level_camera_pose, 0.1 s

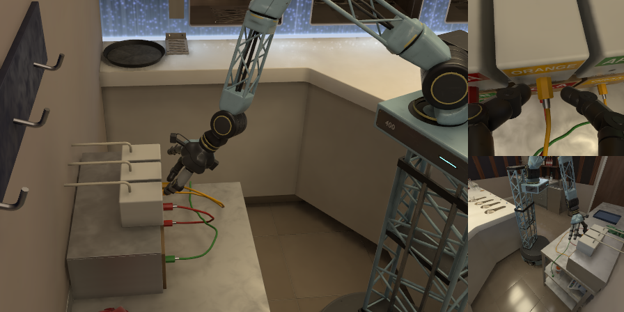R -150 1037 1368, -60 80 3, 4 -1 100, 37, tips 0 -31 176, 30 124 157, 0 29 178, -30 122 160. Base. Camera 2105, 2 56 83, 100 -4 0
R463759592440580503504499600037t500500500i500500500m500500500r500500500 B500500500

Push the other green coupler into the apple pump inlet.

R466755592440580503504499600042t500497500m500503500r500503497
